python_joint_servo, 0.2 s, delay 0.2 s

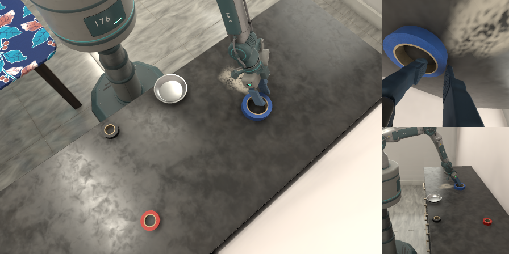R joints -27 76 80 -1 -8 1, 678 324 27, 47 24 -85, -45 89 0, 40. Torso joints 330. Camera 873 -189 904, -28 22 -93, 63 78 -1
arm.servo_j([-0.464, 1.322, 1.405, -0.012, -0.144, 0.012])
arm.gripper.move(0.040)
torso.move(0.330)

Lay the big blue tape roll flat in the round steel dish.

arm.servo_j([-0.464, 1.322, 1.403, -0.011, -0.140, 0.011])
arm.gripper.move(0.000)
